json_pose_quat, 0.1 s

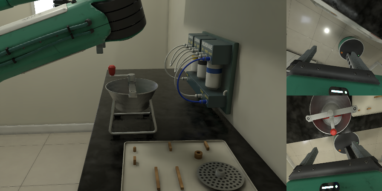R 489 50 307, 1 0 -100, -30 -95 0, 110. L 407 475 312, 0 0 -100, 0 -100 0, 110. Base. Camera 290 -846 453, 35 87 -34, 93 -37 0
{"right": {"position": [0.489, 0.050, 0.307], "rotation": [0.000, 0.988, -0.153, 0.003], "gripper": 0.110}, "left": {"position": [0.407, 0.475, 0.312], "rotation": [0.001, 1.000, 0.000, -0.001], "gripper": 0.110}, "base": [0.000, 0.000, 0.000]}

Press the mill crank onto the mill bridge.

{"right": {"position": [0.457, 0.058, 0.312], "rotation": [0.000, 0.988, -0.153, 0.002]}, "left": {"rotation": [0.000, 1.000, 0.000, 0.000]}}
